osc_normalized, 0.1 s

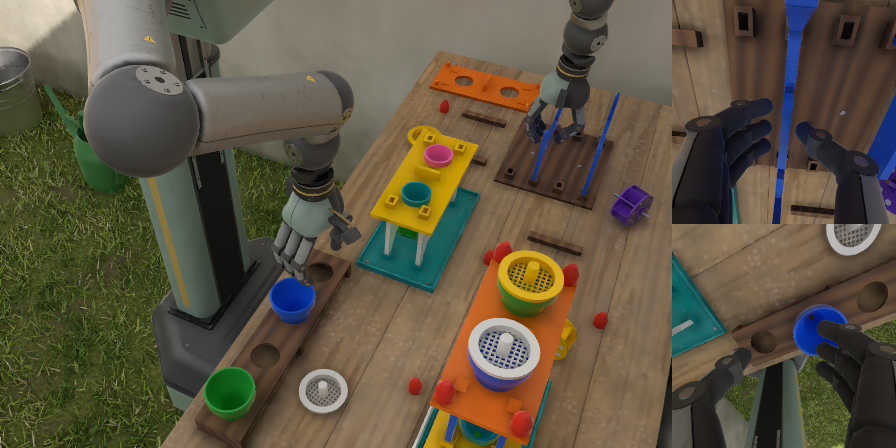R 335 -247 142, 0 0 -100, -35 -94 0, 63, tips 0 -41 145, 23 40 146, 0 40 147, -23 40 147. L 588 312 69, -5 0 -100, 100 0 -5, 23, tips 0 21 145, 23 -20 146, 0 -20 146, -23 -20 146. Base. Camera 673 -854 943, -31 62 -72, 90 44 -1

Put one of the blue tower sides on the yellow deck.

[0.000, 0.000, 0.000, 0.000, 0.000, 0.000, 0.01, 0.000, 0.000, 0.000, 0.000, 0.000, 0.000, 0.000, 0.000, 0.000, 0.000, 0.000, 0.000, 0.000, 0.000, 0.000, 0.000, 0.000, 0.000, 0.79, 0.000, 0.000, 0.000, 0.000, 0.000, 0.000, 0.000, 0.000, 0.000, 0.000, 0.000, 0.000, 0.000, 0.000, 0.000]
